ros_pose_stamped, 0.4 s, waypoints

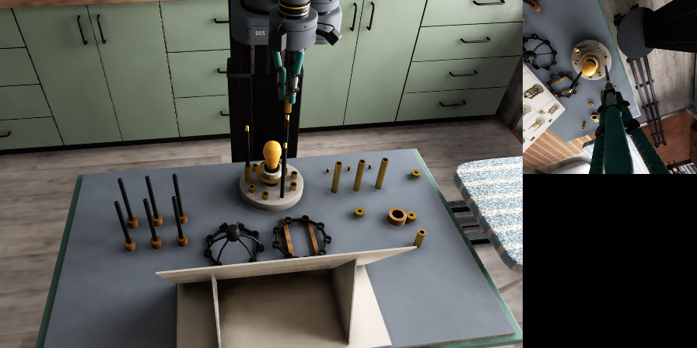R 387 36 272, 0 0 -100, -91 -41 0, 15. Base. Camera 1279 -61 863, -72 3 -69, 3 100 1
pose: {position: {x: 0.3875, y: 0.0357, z: 0.2715}, orientation: {x: 0.840, y: -0.542, z: 0.000, w: 0.001}}
gripper: {position: 0.0151}
base: {forward: 0.0000, left: 0.0000, turn_left: 0.000}

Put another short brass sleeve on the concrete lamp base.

pose: {position: {x: 0.3879, y: 0.0342, z: 0.1466}, orientation: {x: 0.840, y: -0.542, z: -0.002, w: -0.003}}
gripper: {position: 0.0104}
base: {forward: 0.0000, left: -0.0001, turn_left: 0.000}
